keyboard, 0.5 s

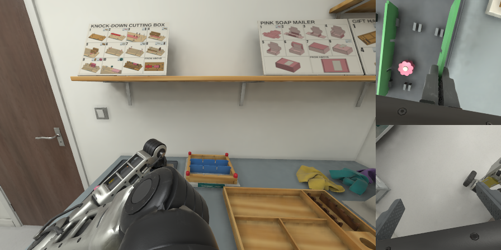R 279 197 -337, -26 88 -39, -84 0 55, 110. L -111 417 421, 1 98 18, 100 0 -4, 3. Base. Head 80 18. Camera 524, 0 31 95, 100 0 0

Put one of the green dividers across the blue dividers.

L> d68 r28 w62 x3
